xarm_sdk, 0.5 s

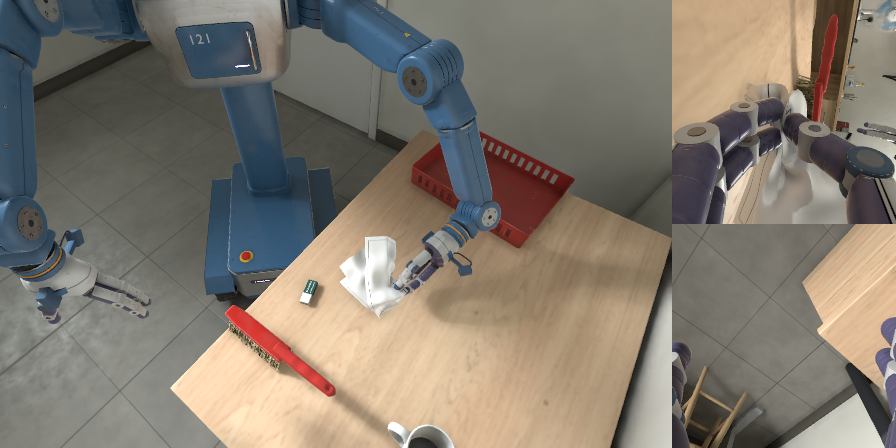R 670 -225 199, 2 0 -100, 0 100 0, 126, tips 0 -75 146, 12 74 147, -12 74 147. L 623 331 64, 49 -81 -31, 14 -28 95, 0, tips 0 7 147, 12 -8 148, -12 -7 148. Camera 996 153 799, -60 6 -80, 13 99 -2
right.set_servo_cartesian([670.4, -224.9, 198.6, 179.9, 1.3, -180.0])
right.set_gripper_position(850)
right.move_thumb(0.0, -74.9, 145.6)
right.move_index(11.5, 73.6, 146.7)
right.move_middle(-11.5, 73.6, 146.7)
left.set_servo_cartesian([623.0, 331.1, 64.1, 108.2, -1.1, 30.7])
left.set_gripper_position(0)
left.move_thumb(0.0, 7.4, 146.5)
left.move_index(11.5, -7.9, 147.6)
left.move_middle(-11.5, -7.4, 147.8)

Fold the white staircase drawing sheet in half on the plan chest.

right.set_servo_cartesian([670.5, -225.0, 198.5, 179.9, 1.4, -180.0])
left.set_servo_cartesian([602.2, 367.5, 36.3, 127.6, -1.0, 30.5])
left.move_thumb(0.0, -7.1, 139.7)
left.move_index(11.5, 4.0, 142.3)
left.move_middle(-11.5, 5.2, 142.3)
